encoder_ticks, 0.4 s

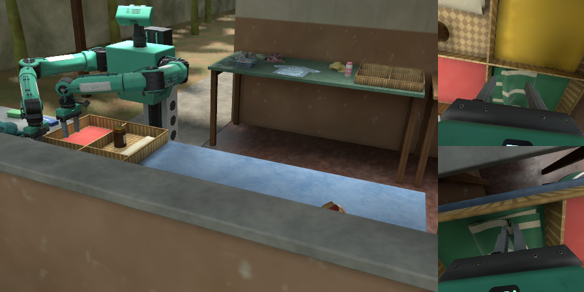R joints 91 28 -103 80 93 -77 -41, 679 -151 48, 0 0 -100, -100 -4 0, 12. L joints 99 18 -99 80 100 -85 -27, 655 41 162, 0 0 -100, 100 4 0, 60. Torso joints 560. Base. Camera 1942 1386 903, -82 -39 -41, -44 90 2
3080,2364,872,2953,3102,1168,1580,12,3178,2252,921,2955,3184,1077,1744,60,560,0,0,2048

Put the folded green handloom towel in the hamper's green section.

3084,2361,876,2944,3106,1161,1573,9,3178,2252,921,2955,3184,1077,1744,60,560,0,0,2048
